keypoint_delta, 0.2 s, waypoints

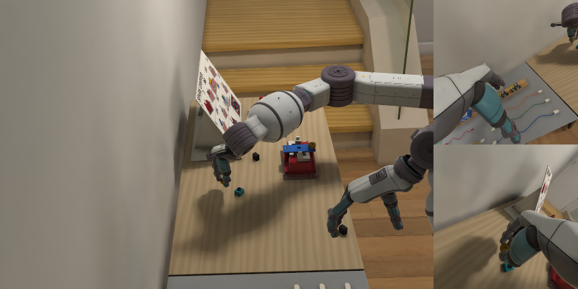R -56 1191 1622, -1 100 1, -32 -1 95, 16, tips 21 38 153, 34 74 155, 9 75 155. L 278 908 1030, 0 100 0, 100 0 -2, 119, tips 21 14 152, 30 -130 154, 6 -130 154. Base. Camera 1257, -4 54 84, 100 7 0

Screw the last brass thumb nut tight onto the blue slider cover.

R538470528504499512502501481t501512497i499493498m500494498 L500499501501501499501501499 B500500500
